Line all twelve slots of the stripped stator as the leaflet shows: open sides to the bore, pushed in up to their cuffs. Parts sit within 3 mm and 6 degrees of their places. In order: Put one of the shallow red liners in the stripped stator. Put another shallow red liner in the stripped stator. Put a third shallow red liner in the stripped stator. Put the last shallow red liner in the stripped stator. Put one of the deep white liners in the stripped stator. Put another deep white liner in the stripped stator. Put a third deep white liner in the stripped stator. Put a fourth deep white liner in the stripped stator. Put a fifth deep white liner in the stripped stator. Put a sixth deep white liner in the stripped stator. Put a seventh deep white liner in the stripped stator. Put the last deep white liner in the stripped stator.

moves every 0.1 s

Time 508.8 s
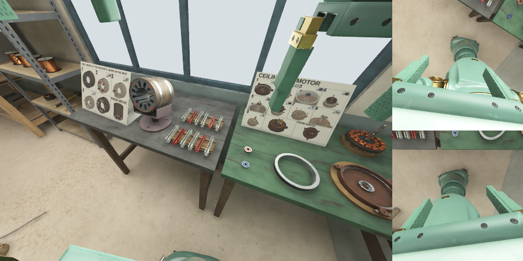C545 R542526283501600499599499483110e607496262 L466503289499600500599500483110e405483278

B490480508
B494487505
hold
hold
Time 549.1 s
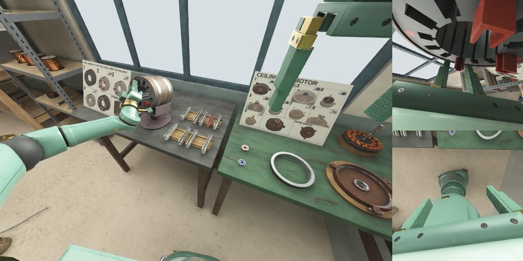C545 R542526283501600499599498483110e608496261 L426569401486473595425566508031e394564292

L490494472499499498500
L488494461498498495500
L490498460496496490500
L493502464495495486500
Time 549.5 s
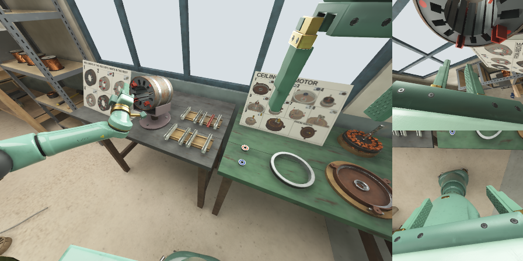C545 R542526283501600499599498483110e609496261 L422568387481477596430572503031e384562284

L497506470495494484500e491499490
L499508473495493483500
L502509476495493483500
L504510477495494483500
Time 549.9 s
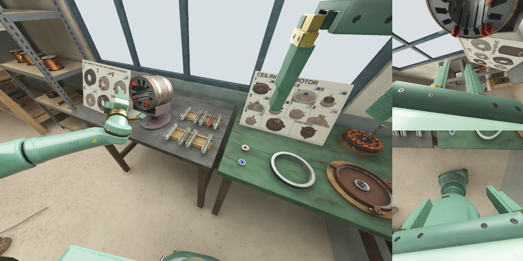C545 R542526283501600499599498483110e608495261 L421570376469491595449586492031e382562280

L507513479495494482500
L509514480496494482500
L512515482496494482500
L514516484496494482500
